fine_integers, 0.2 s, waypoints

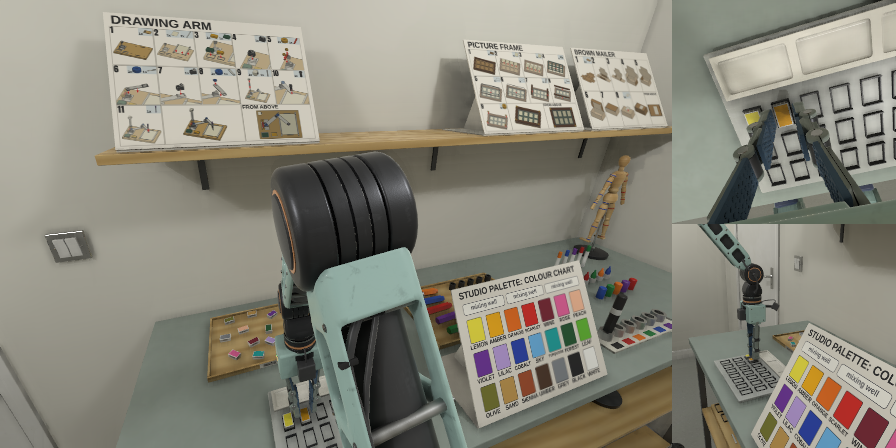R 452 25 52, 0 0 -100, 0 -100 0, 24. Base. Camera 7 105 667, 87 -30 -39, -33 -95 0
45241,2490,5210,31409,39,40,2408,0,0,0

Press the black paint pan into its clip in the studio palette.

47788,1040,7632,31397,759,68,2907,-1,0,0
